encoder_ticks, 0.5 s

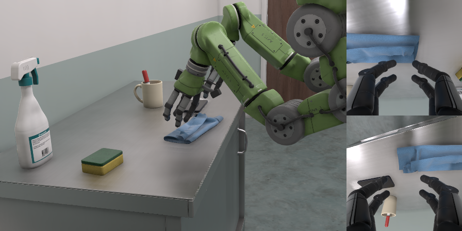R joints -40 30 45 56 126 136 44, 560 184 107, 34 22 -91, -55 84 0, 70, tips 18 -43 147, 18 43 147, -18 42 147, -18 -42 147. L joints 20 -33 84 86 116 146 41, 449 361 65, 34 23 -91, -54 84 1, 33, tips 18 24 147, 18 -25 146, -18 -25 146, -18 25 147. Torso joints 636. Camera -566 916 400, 85 -45 -27, -48 -88 -4
1597,2385,2562,2684,3482,3595,2550,70,18,-43,147,18,43,147,-18,42,147,-18,-42,147,2280,1670,2998,3022,3364,3707,2511,33,18,24,147,18,-25,146,-18,-25,146,-18,25,147,636

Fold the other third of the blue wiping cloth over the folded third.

1596,2384,2563,2685,3481,3596,2549,109,18,-63,147,18,63,147,-18,63,147,-18,-63,147,2289,1698,2961,2979,3378,3707,2517,13,18,17,144,18,-15,144,-18,-15,144,-18,14,144,636
